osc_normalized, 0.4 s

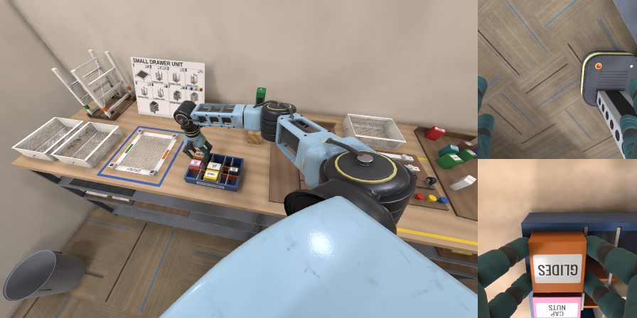R 561 -214 839, -1 0 -100, -80 -60 0, 39, tips 18 -27 130, 19 28 131, -19 28 131, -19 -27 131. L 378 426 1142, 0 0 -100, 0 -100 0, 112, tips 19 66 131, 19 -66 131, -19 -66 131, -19 66 131. Base. Head -41 53. Camera 109 -48 1399, 45 -40 -80, -66 -75 0

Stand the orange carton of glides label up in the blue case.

[0.003, 0.000, -0.004, 0.000, 0.000, 0.000, 0.13, -0.001, -0.131, 0.029, 0.000, 0.195, 0.054, 0.000, 0.193, 0.050, 0.000, -0.192, 0.049, 0.000, 0.000, 0.000, 0.000, 0.000, 0.000, -1.00, 0.000, 0.000, 0.000, 0.000, 0.000, 0.000, 0.000, 0.000, 0.000, 0.000, 0.000, 0.000, 0.000, 0.000, 0.000, 0.000, 0.000]
